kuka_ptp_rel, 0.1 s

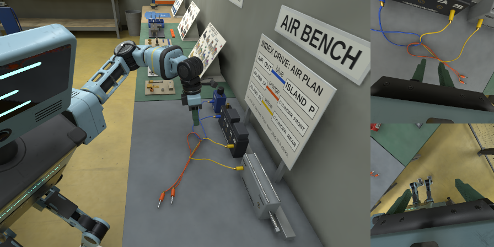R joints 19 146 51 85 144 -108 38, 426 -259 377, 0 0 -100, 0 -100 0, 110. L joints 38 110 8 105 112 -83 45, 454 487 151, 20 -7 -98, 45 -88 15, 31. Torso joints 264. Base. Camera 653 -138 672, -28 72 -64, 92 39 4

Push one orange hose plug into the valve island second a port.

R: PTP_REL {A1 0.01, A2 0.02, A3 0.01, A4 -0.07, A5 0.01, A6 -0.05, A7 -0.02}
L: PTP_REL {A1 3.67, A2 -2.15, A3 -3.43, A4 0.69, A5 0.54, A6 -0.40, A7 -2.63}
